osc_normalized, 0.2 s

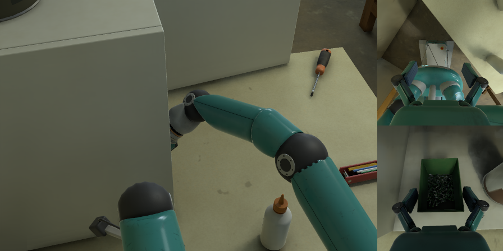R 722 -313 796, 54 54 -64, 71 -71 0, 96. L 437 -45 940, 0 0 -100, 0 -100 0, 96. Camera 204 215 1701, 37 -57 -73, -85 -53 -1

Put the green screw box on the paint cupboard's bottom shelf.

[-0.083, -0.089, 0.013, 0.000, 0.000, 0.000, -0.99, 0.000, 0.000, 0.000, 0.000, 0.000, 0.000, -1.00]
